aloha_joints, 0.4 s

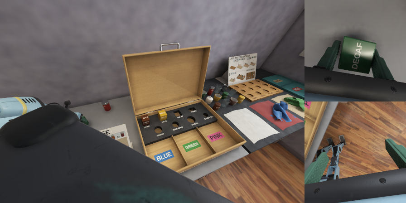R joints -14 127 26 94 124 -87 19, 409 -434 1237, 0 0 -100, 0 -100 0, 110. L joints 64 100 -102 95 73 -24 37, 257 678 857, 34 18 -92, 46 -89 -1, 57. Torso joints 516. Base. Head 26 43. Camera 89 36 1446, 66 32 -68, 43 -90 0
[1.115, 1.751, -1.785, 1.663, 1.270, -0.416, 0.647, 0.51, -0.245, 2.220, 0.456, 1.639, 2.165, -1.522, 0.325, 1.00, 0.516, 0.000, 0.000, 0.000, 0.449, 0.751]

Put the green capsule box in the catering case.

[1.115, 1.751, -1.785, 1.663, 1.270, -0.416, 0.647, 0.43, -0.245, 2.220, 0.456, 1.639, 2.165, -1.522, 0.325, 1.00, 0.516, 0.000, 0.000, 0.000, 0.448, 0.752]
